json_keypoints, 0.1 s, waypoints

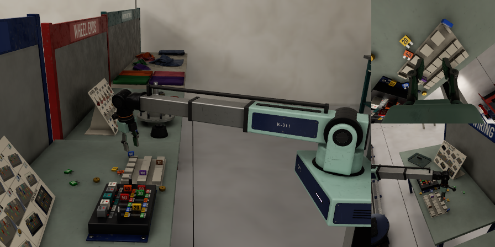R 803 -396 962, -10 -15 -98, -67 -72 18, 43. Base. Camera 556 1092 1578, 0 -95 -32, -100 -1 2
{"arm": {"points": [815.2, -377.3, 1079.7, 824.0, -373.1, 956.0, 781.6, -418.0, 967.4]}, "base": [0.0, 0.0, 0.000]}

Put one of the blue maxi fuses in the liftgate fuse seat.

{"arm": {"points": [821.6, -488.9, 1052.5, 850.2, -477.2, 932.4, 791.4, -499.3, 932.7]}, "base": [0.0, -0.1, 0.000]}
